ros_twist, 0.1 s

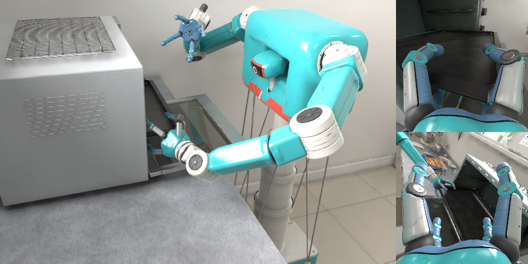R 396 -82 334, 55 83 -7, 79 -54 -29, 126, tips 0 -73 123, 72 0 123, 0 72 123, -72 0 123. L 544 147 141, 33 -94 4, -68 -21 71, 82, tips 0 50 123, 47 0 123, 0 -46 123, -46 0 123. Camera 753 1063 672, -30 -81 -50, -94 33 3

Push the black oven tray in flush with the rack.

right_twist: {linear: {x: 0.000, y: 0.000, z: 0.000}, angular: {x: 0.00, y: 0.00, z: 0.00}}
right_gripper: {position: 0.126}
right_thumb: {thumb_x: 0.000, thumb_y: 0.000, thumb_z: 0.000}
right_index: {index_x: 0.000, index_y: 0.000, index_z: 0.000}
right_middle: {middle_x: 0.000, middle_y: 0.000, middle_z: 0.000}
right_ring: {ring_x: 0.000, ring_y: 0.000, ring_z: 0.000}
left_twist: {linear: {x: -0.183, y: 0.033, z: 0.005}, angular: {x: 0.17, y: 0.09, z: 0.10}}
left_gripper: {position: 0.080}
left_thumb: {thumb_x: 0.000, thumb_y: -0.016, thumb_z: -0.003}
left_index: {index_x: 0.000, index_y: 0.000, index_z: 0.000}
left_middle: {middle_x: 0.000, middle_y: 0.000, middle_z: 0.000}
left_ring: {ring_x: 0.000, ring_y: 0.000, ring_z: 0.000}
